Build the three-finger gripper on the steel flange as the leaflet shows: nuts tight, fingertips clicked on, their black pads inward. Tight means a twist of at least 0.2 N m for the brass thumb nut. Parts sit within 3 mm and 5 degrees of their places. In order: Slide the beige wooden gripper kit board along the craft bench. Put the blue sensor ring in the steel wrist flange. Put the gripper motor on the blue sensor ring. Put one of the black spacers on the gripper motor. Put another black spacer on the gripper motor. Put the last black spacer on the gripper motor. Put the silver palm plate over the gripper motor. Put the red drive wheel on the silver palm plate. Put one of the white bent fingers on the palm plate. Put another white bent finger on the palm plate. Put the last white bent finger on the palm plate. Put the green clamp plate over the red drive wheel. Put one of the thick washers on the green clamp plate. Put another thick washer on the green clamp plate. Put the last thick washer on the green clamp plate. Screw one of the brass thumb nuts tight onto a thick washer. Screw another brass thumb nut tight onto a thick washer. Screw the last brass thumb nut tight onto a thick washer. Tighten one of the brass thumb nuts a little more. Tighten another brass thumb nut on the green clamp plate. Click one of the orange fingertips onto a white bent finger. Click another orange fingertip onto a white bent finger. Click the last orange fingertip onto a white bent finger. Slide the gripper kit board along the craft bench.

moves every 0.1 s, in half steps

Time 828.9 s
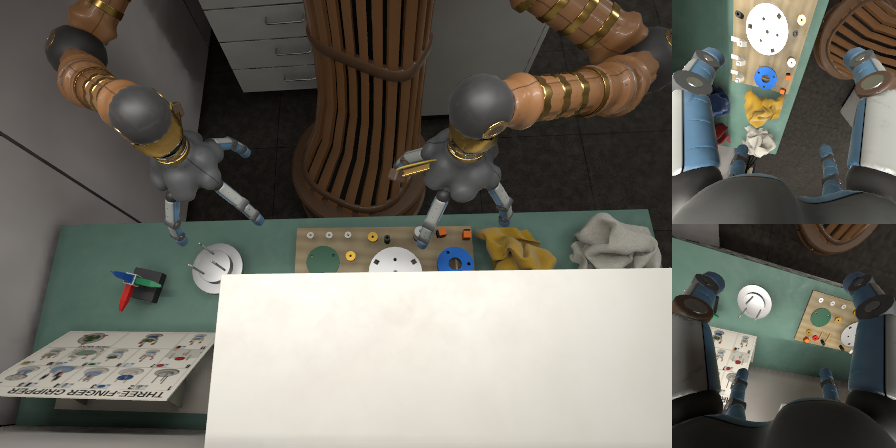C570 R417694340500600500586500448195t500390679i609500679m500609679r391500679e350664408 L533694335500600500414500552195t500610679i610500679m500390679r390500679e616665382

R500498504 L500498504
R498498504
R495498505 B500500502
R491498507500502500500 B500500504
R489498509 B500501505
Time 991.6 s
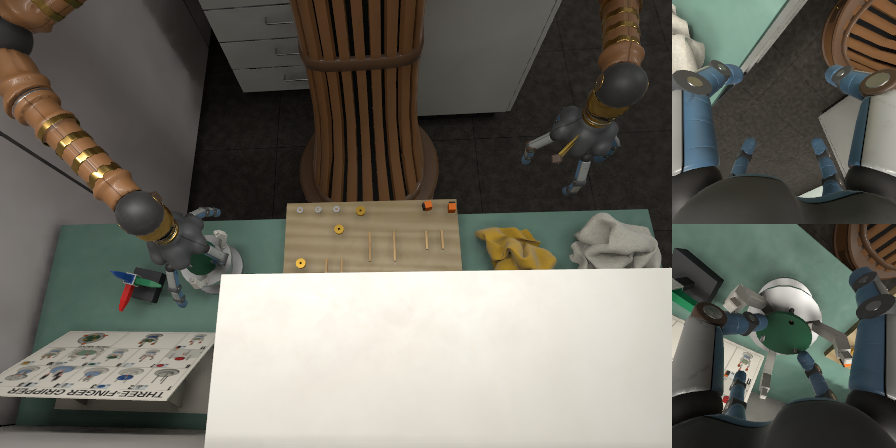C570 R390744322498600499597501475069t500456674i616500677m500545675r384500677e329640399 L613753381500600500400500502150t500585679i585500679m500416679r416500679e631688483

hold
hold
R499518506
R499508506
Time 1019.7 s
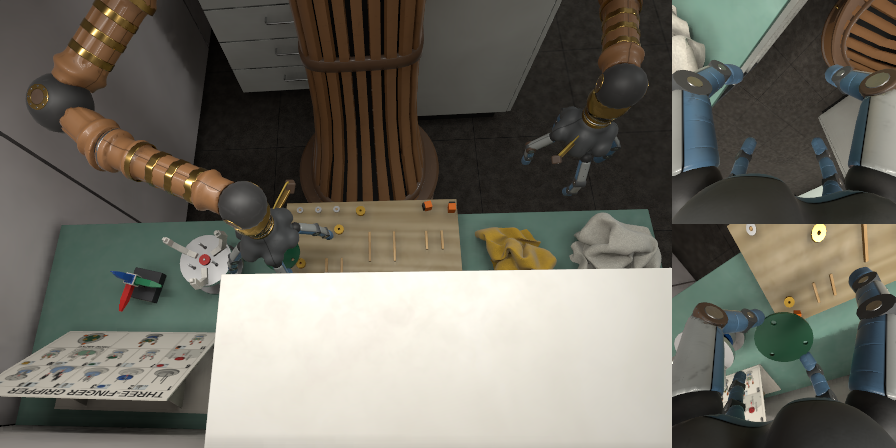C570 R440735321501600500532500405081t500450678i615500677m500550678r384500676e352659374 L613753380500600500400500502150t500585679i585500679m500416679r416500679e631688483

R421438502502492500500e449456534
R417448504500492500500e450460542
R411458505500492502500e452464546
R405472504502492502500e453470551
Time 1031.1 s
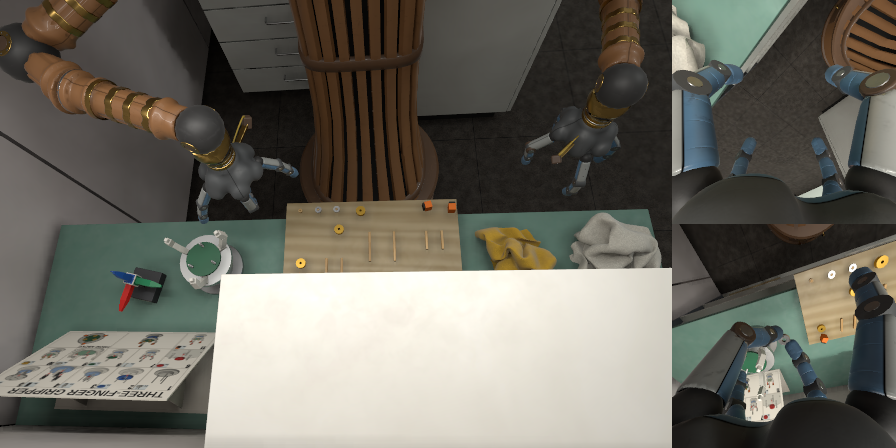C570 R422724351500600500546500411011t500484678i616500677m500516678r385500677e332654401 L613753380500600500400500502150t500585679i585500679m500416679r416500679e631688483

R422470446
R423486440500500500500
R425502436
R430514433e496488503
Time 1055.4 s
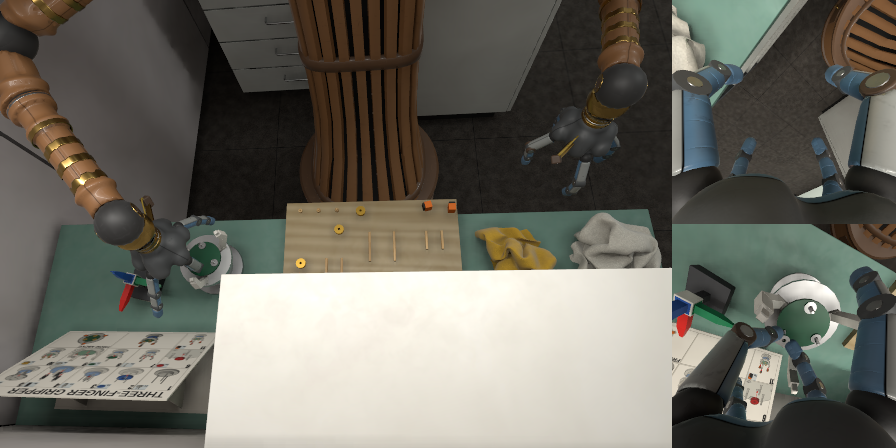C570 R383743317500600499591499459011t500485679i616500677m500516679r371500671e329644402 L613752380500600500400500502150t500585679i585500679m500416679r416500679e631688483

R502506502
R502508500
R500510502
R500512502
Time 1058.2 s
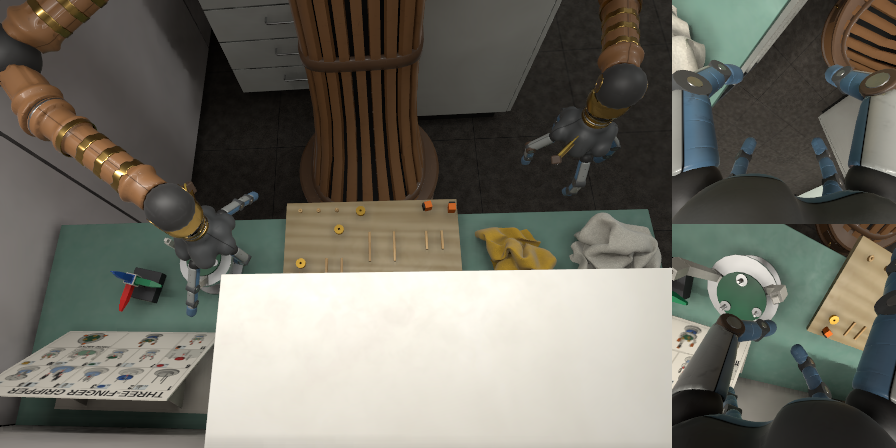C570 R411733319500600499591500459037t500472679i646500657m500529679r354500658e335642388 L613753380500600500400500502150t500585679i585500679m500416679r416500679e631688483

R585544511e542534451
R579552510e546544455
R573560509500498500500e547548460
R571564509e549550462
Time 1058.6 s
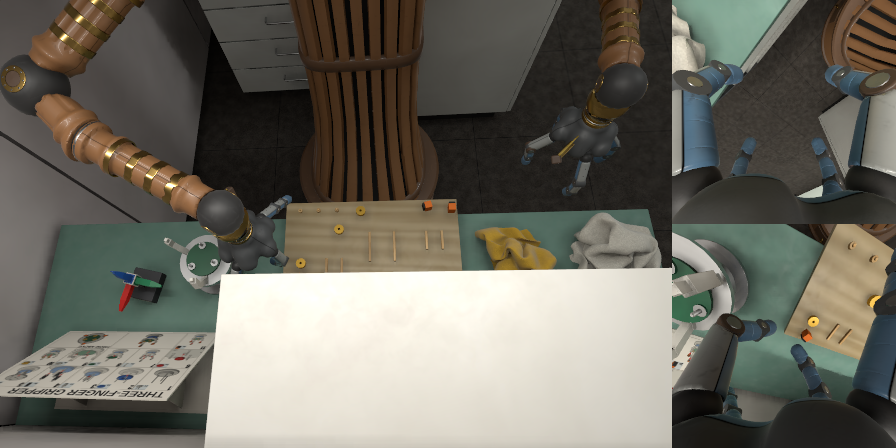C570 R432746321500600500592500460037t500472679i646500657m500529679r354500658e345651378 L613753380500600500400500502150t500585679i585500679m500416679r416500679e631688483

R569564509e549548466
R567560508
R558552507
R543540507
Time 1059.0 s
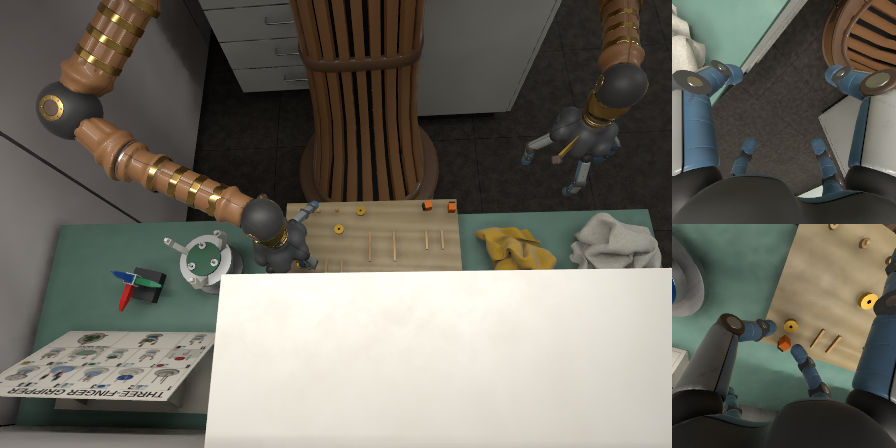C570 R446759323500600500592500460037t500472679i646500657m500529679r354500658e356661371 L613753380500600500400500502150t500585679i585500679m500416679r416500679e631688483

R526524505498498498500
R510510503
hold
hold
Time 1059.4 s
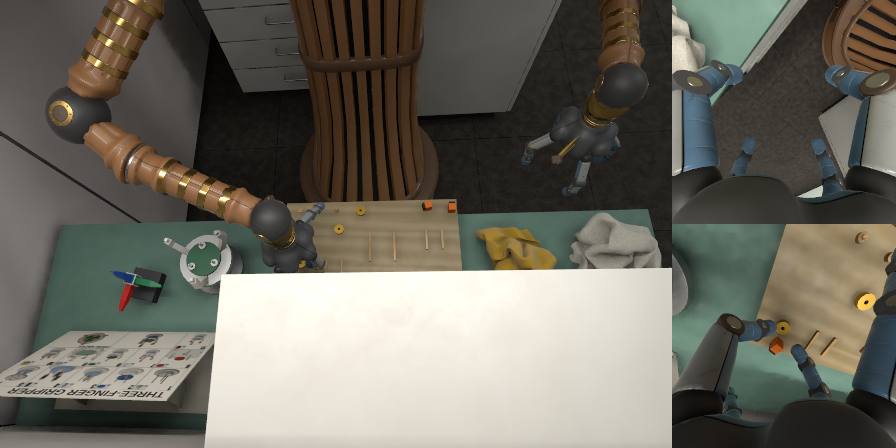C570 R448762323501600500592499461037t500472679i646500657m500529679r354500658e359664371 L613753380500600500400500502150t500585679i585500679m500416679r416500679e631688483

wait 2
R498498502
hold
R496498501
hold
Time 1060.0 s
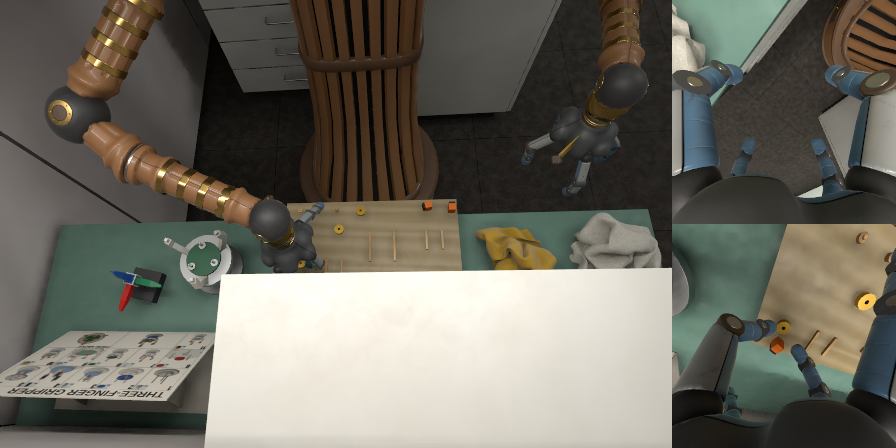C570 R448761323501600500592499461037t500472679i646500657m500529679r354500658e358663371 L613753380500600500400500502150t500585679i585500679m500416679r416500679e631688483

R498498502
hold
R500500502
R500514504500500502500
R498526504
R498530504
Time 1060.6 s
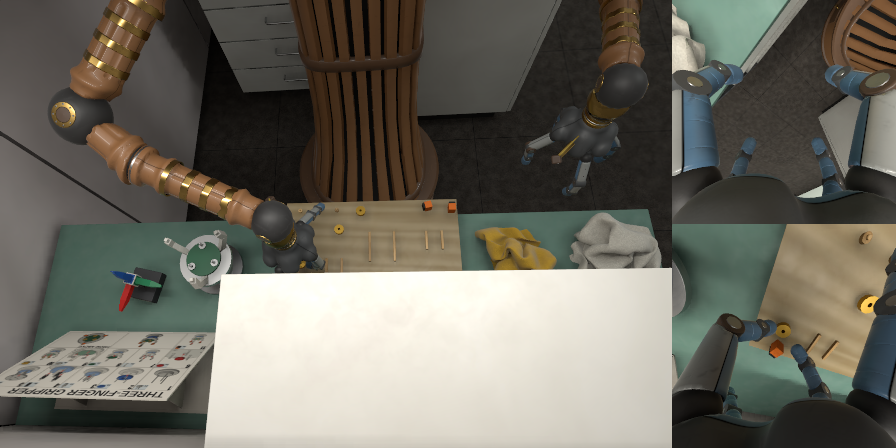C570 R448764323500600500592500461037t500472679i646500657m500529679r354500658e359665371 L613753380500600500400500502150t500585679i585500679m500416679r416500679e631688483

R498526502500500500500
R500522502e508506497
R498518502
R498510502
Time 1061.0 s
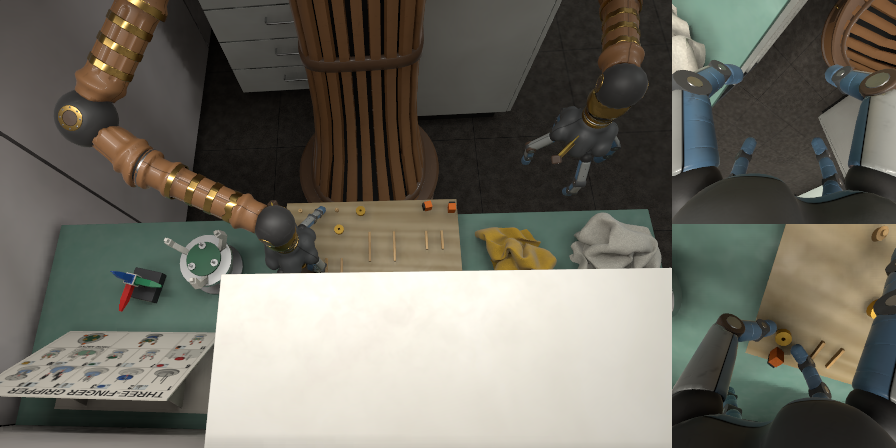C570 R448770323500600500592500461037t500472679i646500657m500529679r354500658e361667371 L613753380500600500400500502150t500585679i585500679m500416679r416500679e631688483

hold
R498498502
Rt500502500m500498500
Rt500508500m500492500
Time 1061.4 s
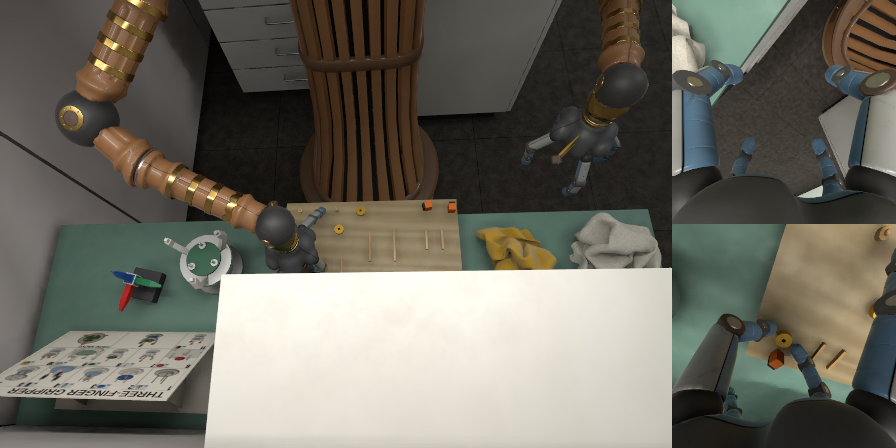C570 R448770323500600500592500461037t500472679i646500657m500528679r354500658e361667371 L613753380500600500400500502150t500585679i585500679m500416679r416500679e631688483

Rt500511500m500488500
Rt500504500m500497500
Rt500503498i497500502m500494497r501500501
Rt500507495i493500506m500489493r505500504
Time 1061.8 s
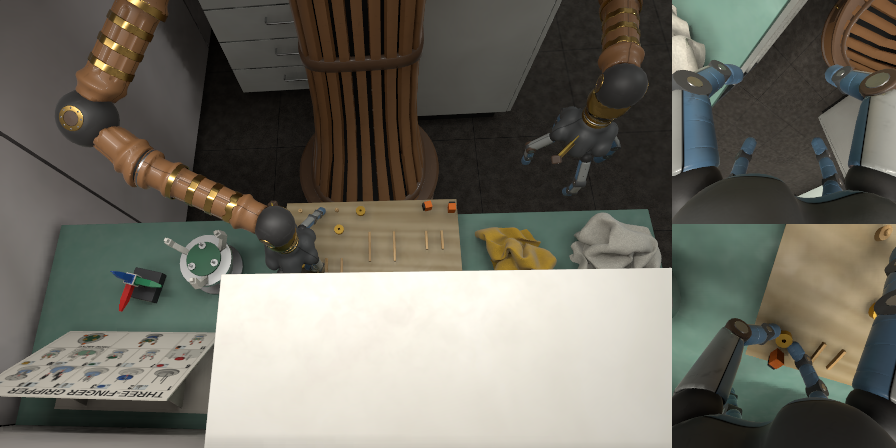C570 R448770323500600500592500461021t500480678i644500659m500521678r355500658e361667371 L613753380500600500400500502150t500585679i585500679m500416679r416500679e631688483

Rt500510494i492500506m500484491r508500507
R498488502i492500506r508500506
R498474502i492500506m500487493r508500506
R500462502i492500505r508500506
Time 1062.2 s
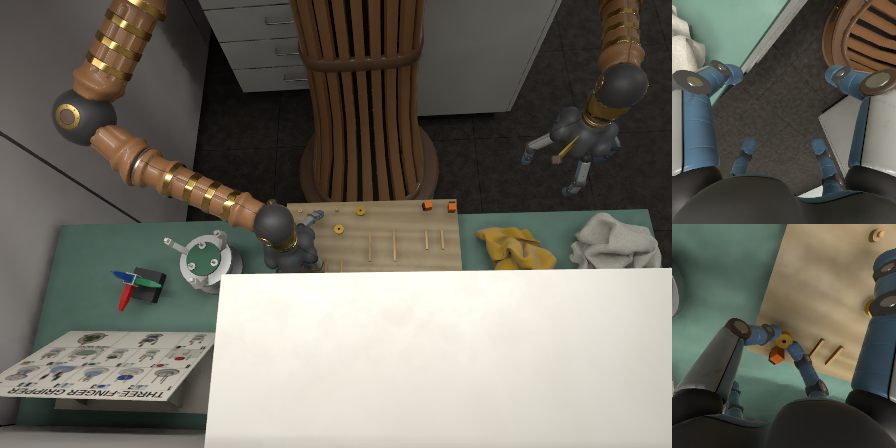C570 R447767323500600500592500461019t500481677i634500667m500520677r365500666e360666371 L613753380500600500400500502150t500585679i585500679m500416679r416500679e631688483

R500460502i492500505r508500505
R500474502i492500505m499487493r508500505
Ri492500505r507500504
Ri492500504r508500504
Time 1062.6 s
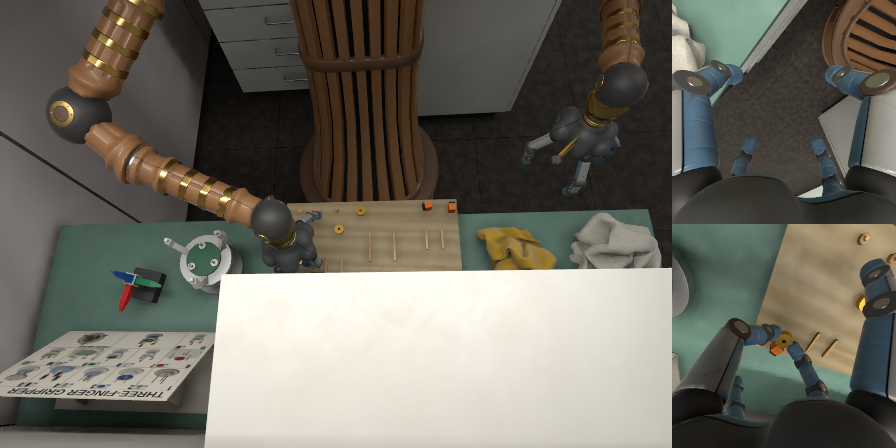C570 R448762323500600500592500461019t500481677i624500673m500520677r374500672e359664370 L613753380500600500400500502150t500585679i585500679m500416679r416500679e631688483

Ri491500504r507500504
R496494501i493500504r506500503
R481474504r505500502
R463452505
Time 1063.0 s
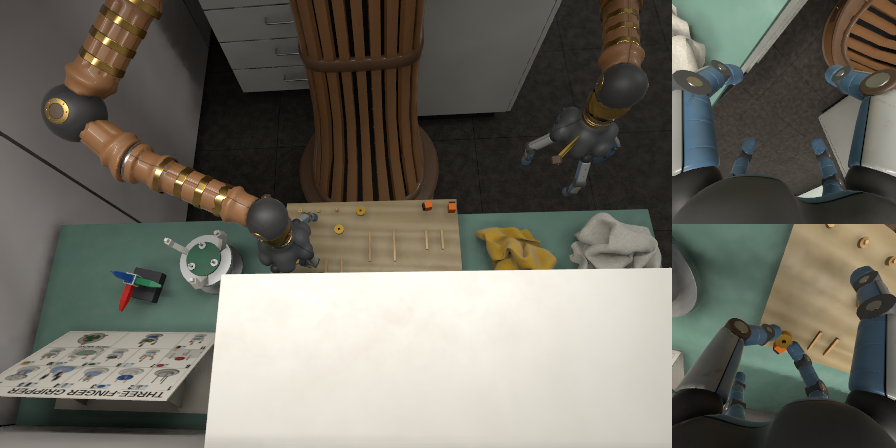C570 R445759323500600500592500461019t500481677i617500677m500520677r383500676e358662371 L613753380500600500400500502150t500585679i585500679m500416679r416500679e631688483

R451432508500498500500r503500501e458452517
R442420509e451442522
R438416510502498500500e450442528
R438418510e454446530
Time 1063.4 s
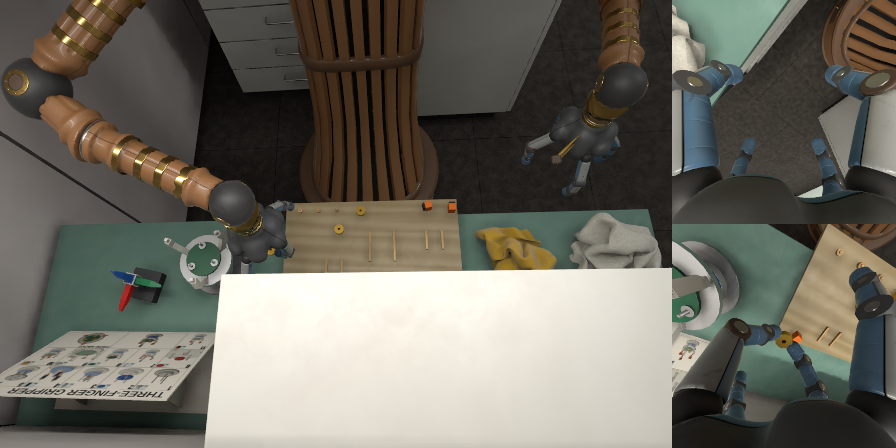C570 R433741325500600500593500463019t500481677i616500677m500520677r384500677e347651377 L613753380500600500400500502150t500585679i585500679m500416679r416500679e631688483

R438420508502498500500e456444533
R435422508
R428428509500498500500
R420440512
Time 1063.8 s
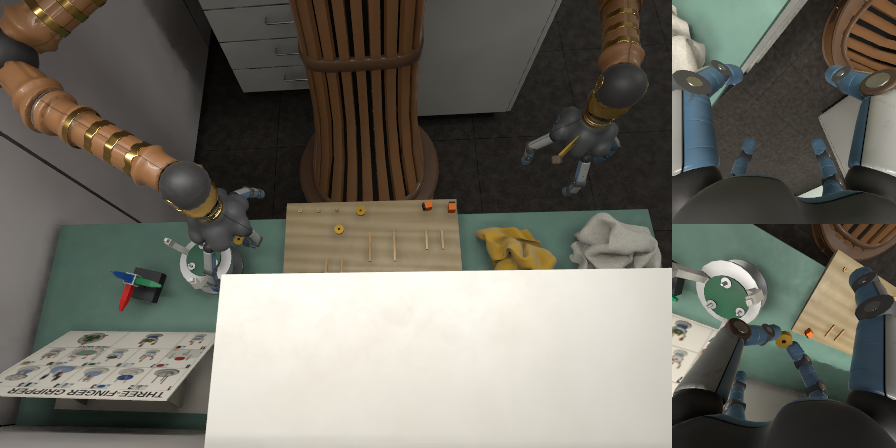C570 R418725327500600499593500464019t500481677i616500677m500520677r384500677e336639387 L613753380500600500400500502150t500585679i585500679m500416679r416500679e631688483

R410462513502498500500
R403486514e462476564
R406516512502498500500e466490564
R416542512500496500500e475508557
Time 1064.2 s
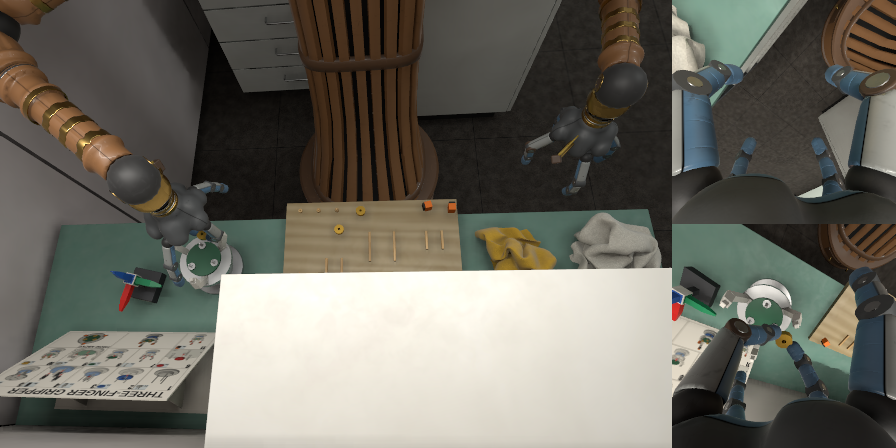C570 R397725329500600500594500466019t500481677i616500677m500520677r384500677e327634402 L613752380500600500400500502150t500585679i585500679m500416679r416500679e631688483

R434560510
R453566508
R475556505500500502500
R494542503
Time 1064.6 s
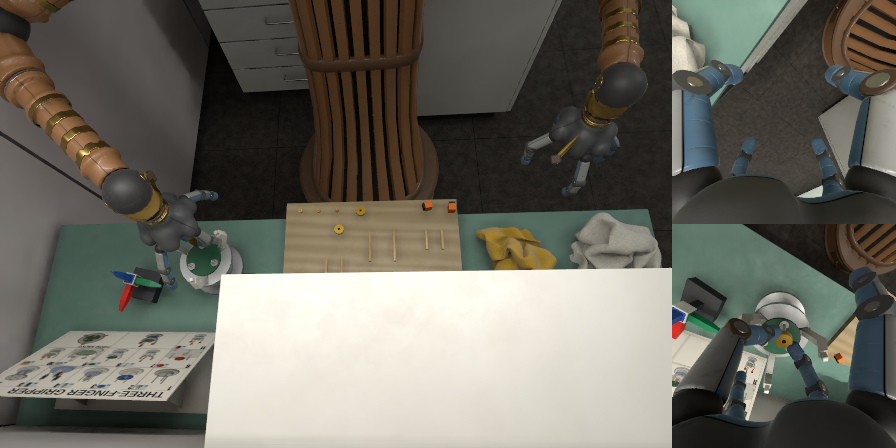C570 R388738330500600501594500467019t500481677i616500677m500520677r384500677e325641409 L613752380500600500400500502150t500585679i585500679m500416679r416500679e631688483

R500520502
R502504502
hold
hold
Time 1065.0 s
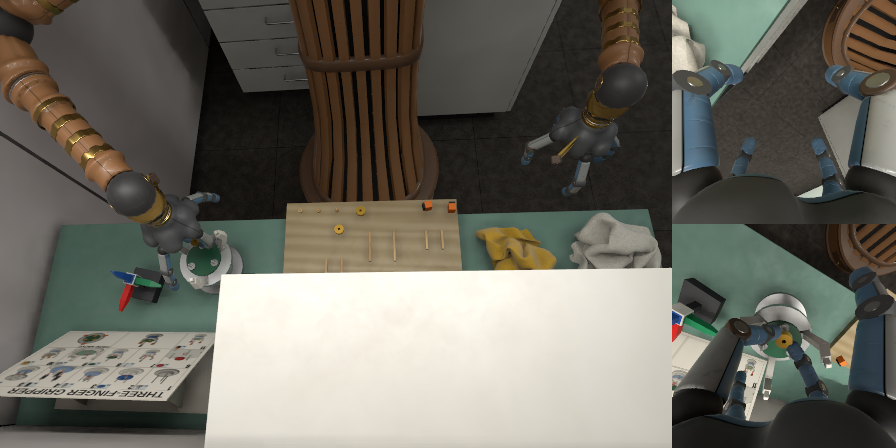C570 R389740330500600500594500467019t500481677i616500677m500520677r384500677e325642409 L613752380500600500400500502150t500585679i585500679m500416679r416500679e631688483

hold
hold
R502498502
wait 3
R500504502
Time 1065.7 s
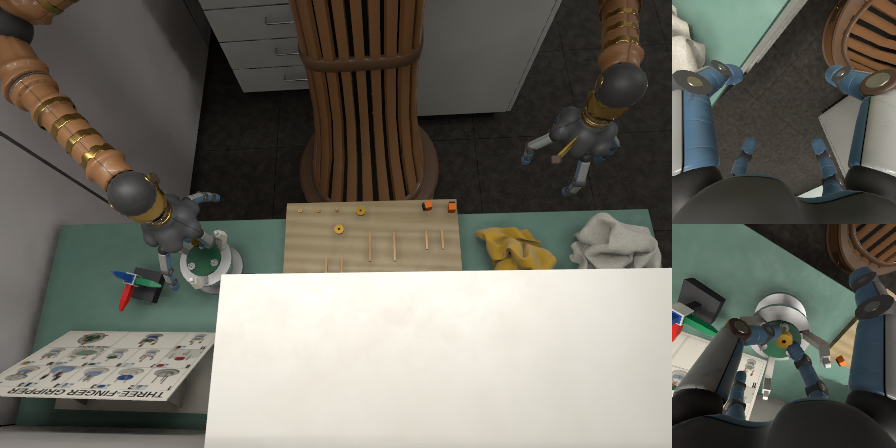C570 R389740330500600500594500467019t500481677i616500677m500520677r384500677e326642409 L613752380500600500400500502150t500585679i585500679m500416679r416500679e631688483

R500508502
R502508502
R502508502
R500508502498500500500
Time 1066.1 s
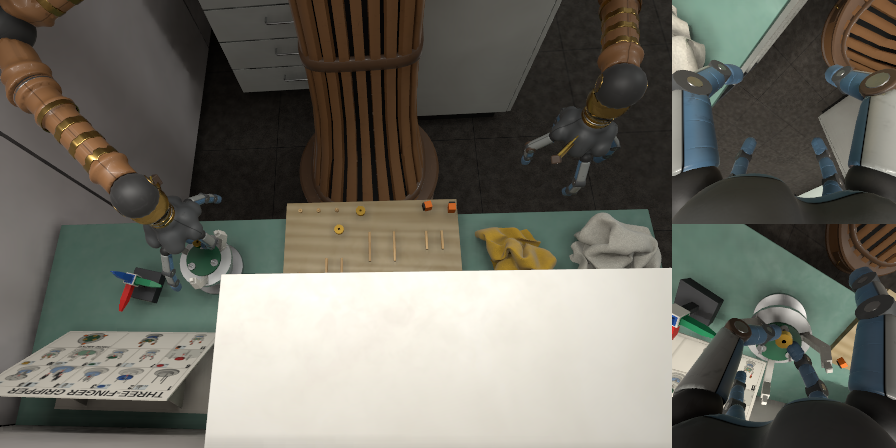C570 R389742330500600500594500467019t500481677i616500677m500520677r384500677e326644408 L613752380500600500400500502150t500585679i585500679m500416679r416500679e631688483

R500508502
R500510502
R500514502
hold
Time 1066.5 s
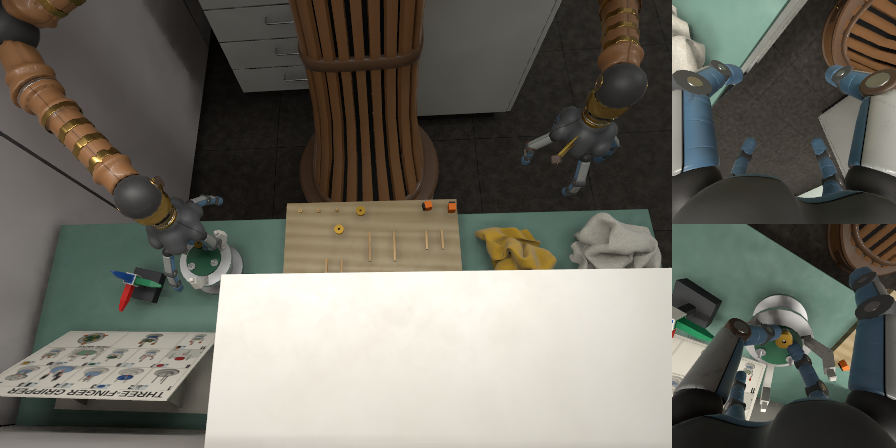C570 R389745330500600500594500467019t500481677i616500677m500520677r384500677e326646409 L613752380500600500400500502150t500585679i585500679m500416679r416500679e631688483

hold
hold
R500500502500542498500e502510502
R500500502500584498500
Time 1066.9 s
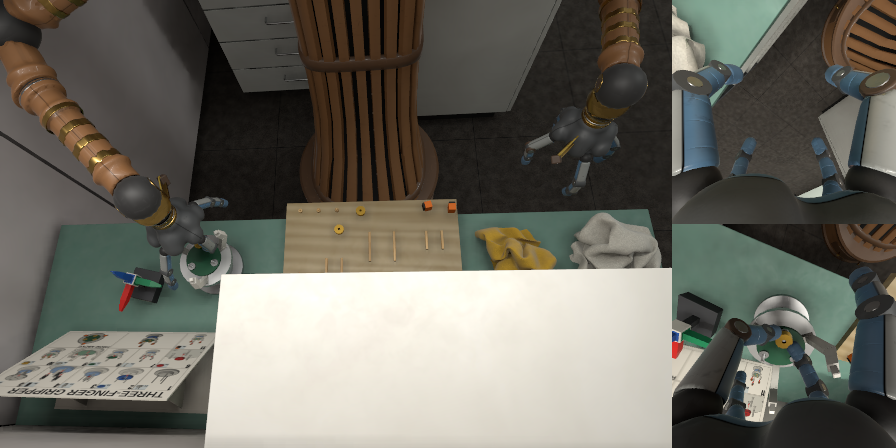C570 R389745330501600500585499447019t500481677i616500677m501520677r384500677e326646409 L613753380500600500400500502150t500585679i585500679m500416679r416500679e631688483

R500498502500598500500
R500498502500598500500
R500500502500598500500e510546515
R502500502500598500500
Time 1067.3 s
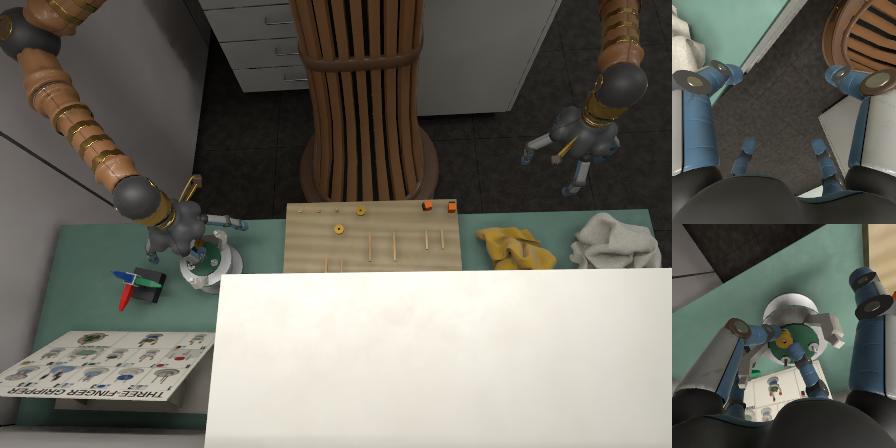C570 R389745330501600500534500406019t500481677i616500677m501520677r384500677e328657414 L613752380500600500400500502150t500585679i585500679m500416679r416500679e631688483

R502498502500598500500
R500498502500598500500e514546514
R500500502500598500500
R502498502500600500500e521550513
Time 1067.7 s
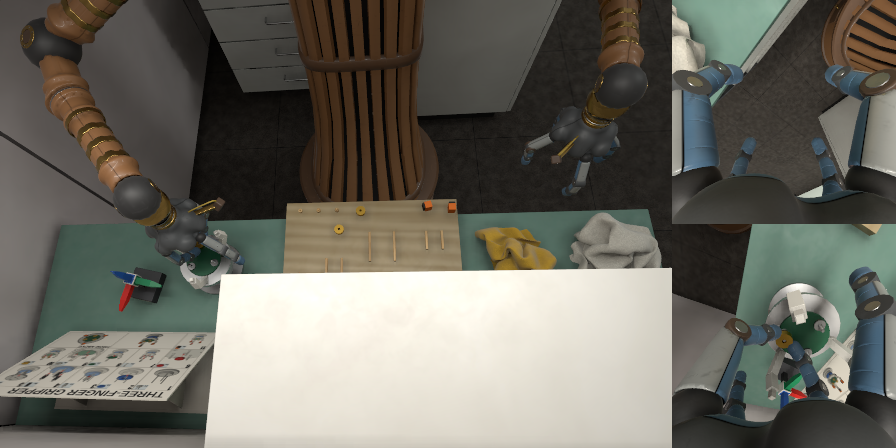C570 R389745330501600500451500413019t500481677i616500677m501520677r384500677e331668417 L613753380500600500400500502150t500585679i585500679m500416679r416500679e631688483

R502498502500596500500t500506497m498491496
R500500500500572500500t500502499m500497499
R500500500500534500500t500499500m501500500
R500500502500470502500t500499500m500501500e491478489
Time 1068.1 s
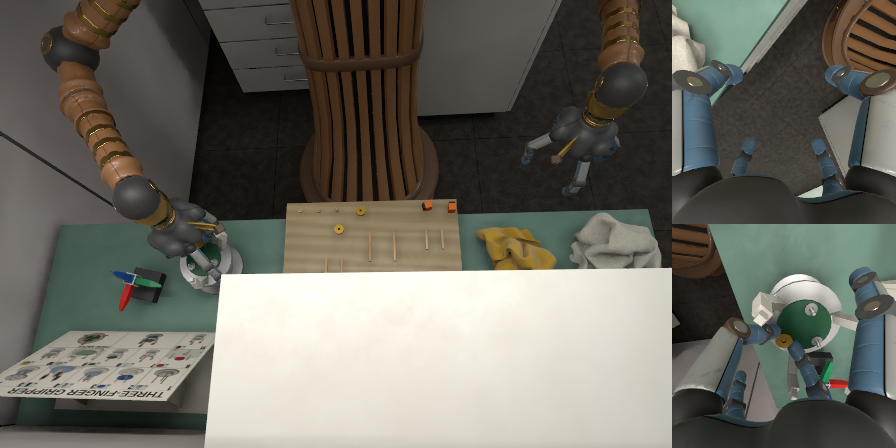C570 R389745330501600500419501441021t500480678i616500677m501520678r384500677e335676420 L613752380500600500400500502150t500585679i585500679m500416679r416500679e631688483

R502500502500418502500t500499500m500502500
R500498502500400500500e476444479
R500498502500400500500
R500498502500402500500t500500499m500500499e482446482
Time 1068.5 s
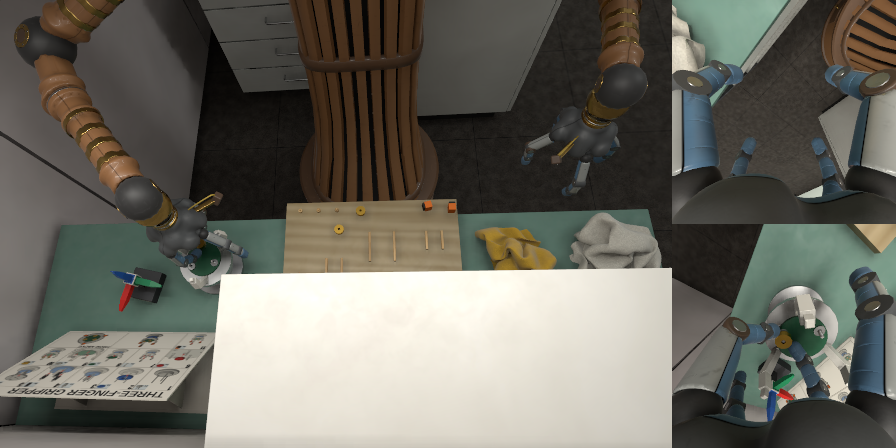C570 R389745330500600500484500401024t500478678i616500677m501522678r384500677e330665416 L613753380500600500400500502150t500585679i585500679m500416679r416500679e631688483

R500498502500402500500
R498498502500402500500
R498498502500402498500e488454484
R500498502500402498500
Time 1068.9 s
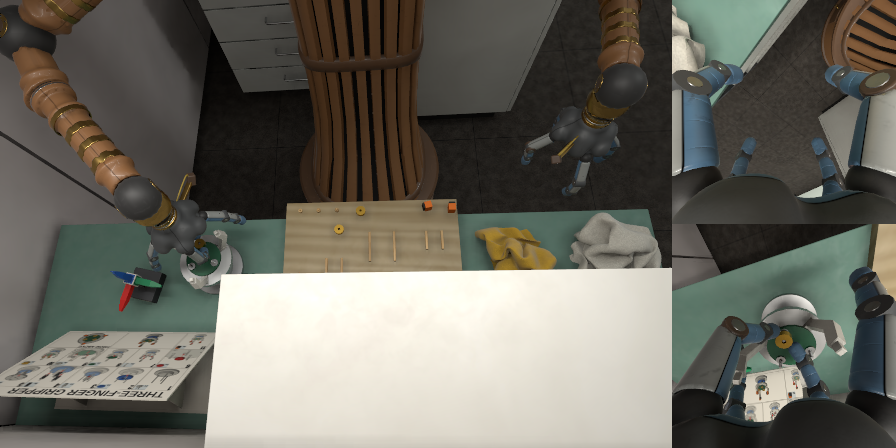C570 R389745330500600500557500418024t500478677i616500677m501522677r384500677e327654412 L613753380500600500400500502150t500585679i585500679m500416679r416500679e631688483

R500498502500402500500i507500497r493500497
R502498502500410500500t500500502i530500480m499500502r470500481e494456481
R500498502500434500500t500497502m499498502r471500481
Rt500497501m499497501
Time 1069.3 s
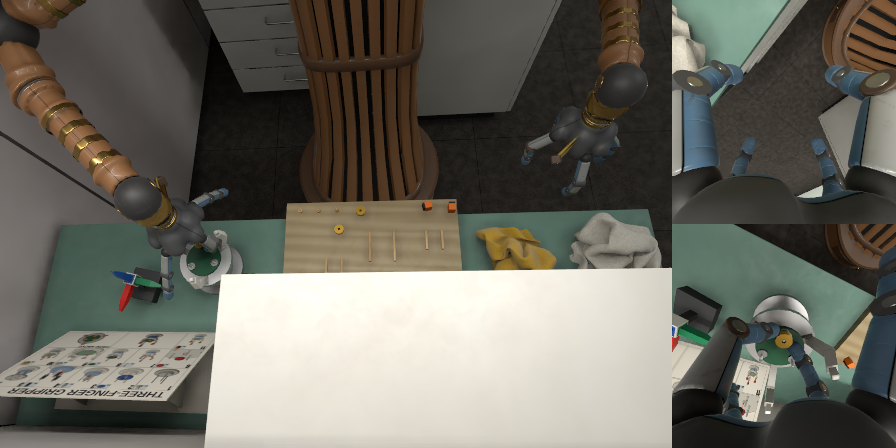C570 R389745330500600500593500462026t500476679i642500661m500522679r358500661e326645408 L613753380500600500400500502150t500585679i585500679m500416679r416500679e631688483

R500498502500532500500m500495500
R500498502498580500500t500505498i501500500m500495497r499500499
R500498502498598500500t500510496i495500505m499489493r506500505e506544517
R500500502500600500500t500513494i492500506m499485490r508500506
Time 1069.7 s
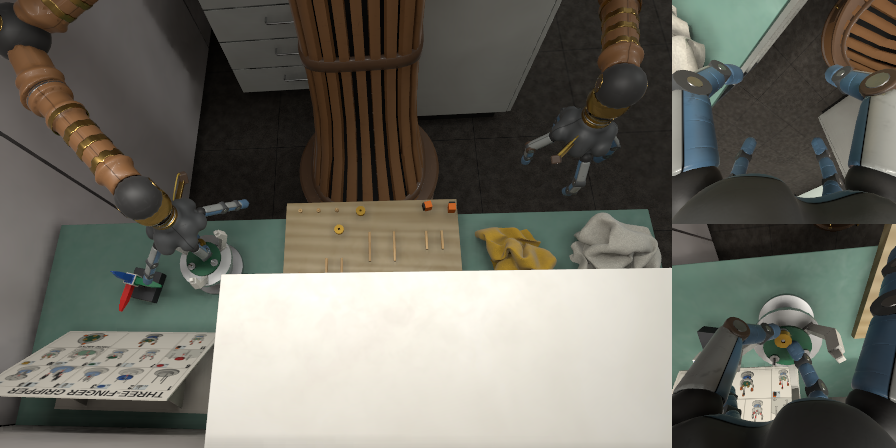C570 R389745330500600500556500417020t500479677i643500660m501519678r358500661e327652411 L613752380500600500400500502150t500585679i585500679m500416679r416500679e631688483

R498498502500600500500t500509496i492500506m499486492r508500506e510544515
R500498502500598500500i492500506r508500506
R500498502500598500500i492500505r508500505e512546514
R500498502500598500500i492500505r508500505
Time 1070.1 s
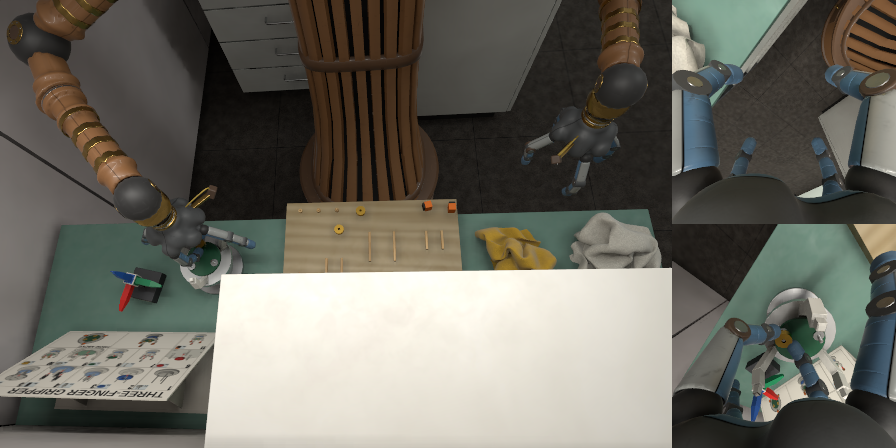C570 R389745330500600500483500401019t500480678i632500668m502518677r368500668e329662415 L613753380500600500400500502150t500585679i585500679m500416679r416500679e631688483

R502498502500598500500t500509496i492500505r508500505
R502498502500598500500i492500505r508500505e520550515
R502498502500590500500t500506497i496500502m498491495r504500502
R502500502500566500500t500501499i502500498m500498499r497500498
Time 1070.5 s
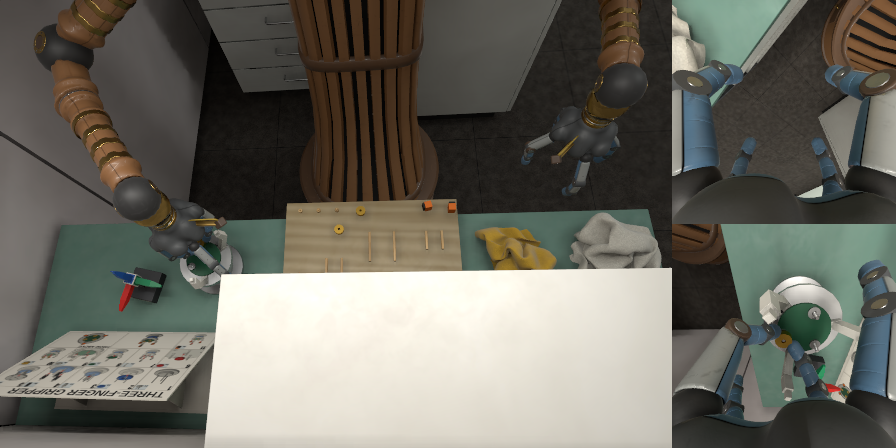C570 R389745330501600500424501436019t500480678i624500673m501519678r376500672e334673419 L613752380500600500400500502150t500585679i585500679m500416679r416500679e631688483

Rt500499500i506500497m501500500r494500497
R500498502498464502500t500498500i505500497m500501500r495500497e489474491
R500500502498414502500t500498500m500501500
R500498502500400500500t500498500m500501499
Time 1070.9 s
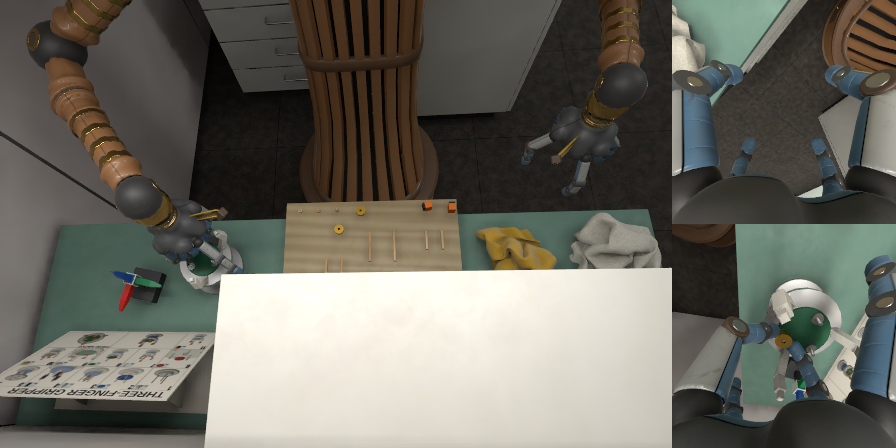C570 R389745330500600500450500413024t500477678i629500669m501522678r370500669e332670418 L613753380500600500400500502150t500585679i585500679m500416679r416500679e631688483

R500498502500400500500e480446479
R500498502500402500500
R500498502500402500500t500499500i507500495m500502500r493500496e486450480
R500498502500402500500i510500493m499503501r490500493
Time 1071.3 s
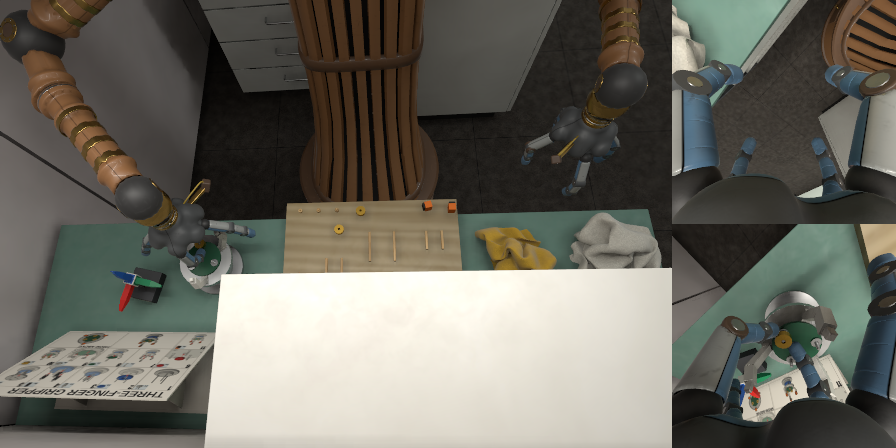C570 R389745330500600500524500403026t500476678i633500667m501523677r366500667e329659414 L613752380500600500400500502150t500585679i585500679m500416679r416500679e631688483

R500498502500402500500i509500494r490500493e490452481
R500498502500402500500t500499501i507500495r492500494
R500498502500402500500i506500495r494500495
R500498502500412500500t500503501i506500495m499497501r496500497e496462481
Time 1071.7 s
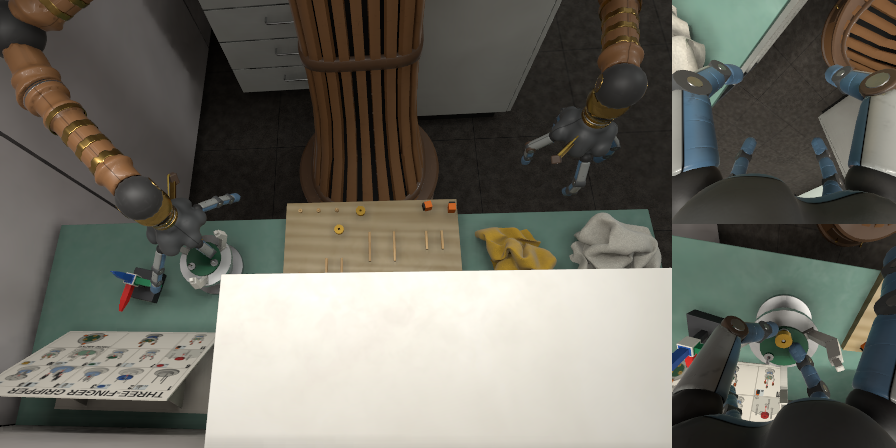C570 R389745330500600500584500446029t500475679i643500660m500524678r356500659e327649410 L613753380500600500400500502150t500585679i585500679m500416679r416500679e631688483

R500498502500438500500t500505500i504500497
R500498502500464500500t500506500m500495500
R500498504500484498500t500501499m500499499
Rt500504497i498500502m500494496r501500501
